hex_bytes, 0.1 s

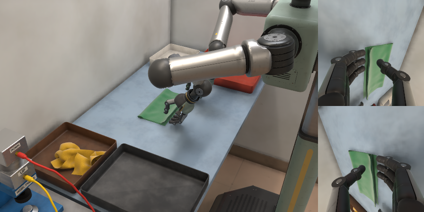R 164 880 1421, -54 79 29, 70 61 -38, 26, tips 0 -23 145, 23 21 146, 0 21 146, -23 21 146. L 52 878 1213, -53 80 29, -70 -61 38, 26, tips 0 23 145, 23 -21 146, 0 -21 147, -23 -21 146. Base. Camera 933, 0 56 83, 100 0 0

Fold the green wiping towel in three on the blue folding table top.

8017E37C87CE8007F9CA88008008008008008008008008008008008008038107D38398167F0CA3800800800800800800800800800800800800800800800
